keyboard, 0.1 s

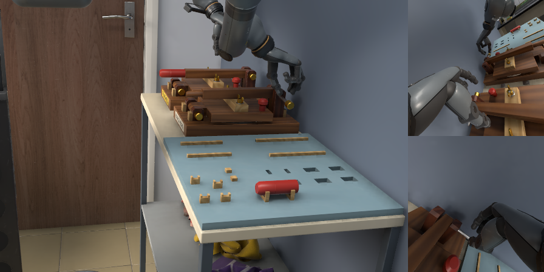R 247 314 1277, 19 98 5, 95 -20 23, 17, tips 17 30 123, 25 64 125, 6 64 125, -13 40 66. L 98 268 1584, 15 98 -14, -72 21 66, 56, tips 17 3 124, 28 -95 125, 6 -44 75, -13 -41 66. Base. Camera 1246, 2 34 94, 100 -6 0

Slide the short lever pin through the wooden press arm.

R> f1 s14 j1
